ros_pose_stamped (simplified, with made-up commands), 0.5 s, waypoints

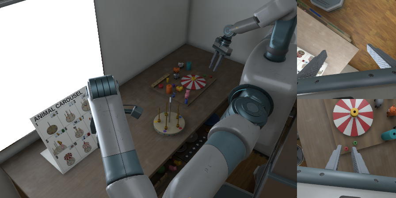R 411 -629 845, 18 29 -94, 85 -53 0, 32. L 384 480 1154, 0 0 -100, -55 83 0, 128. Base. Camera 19 877 1818, 39 -67 -63, -86 -50 -1
right_pose: {position: {x: 0.4112, y: -0.6288, z: 0.8451}, orientation: {x: -0.862, y: -0.476, z: -0.152, w: 0.085}}
right_gripper: {position: 0.0324}
left_pose: {position: {x: 0.3839, y: 0.4797, z: 1.1545}, orientation: {x: -0.288, y: 0.958, z: 0.000, w: 0.001}}
left_gripper: {position: 0.1280}
base: {forward: 0.0000, left: 0.0000, turn_left: 0.000}

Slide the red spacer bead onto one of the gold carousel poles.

right_pose: {position: {x: 0.4122, y: -0.6293, z: 0.7868}, orientation: {x: -0.862, y: -0.476, z: -0.152, w: 0.085}}
left_pose: {position: {x: 0.3838, y: 0.4797, z: 1.1545}, orientation: {x: -0.288, y: 0.958, z: 0.000, w: 0.001}}
base: {forward: 0.0000, left: 0.0001, turn_left: 0.000}
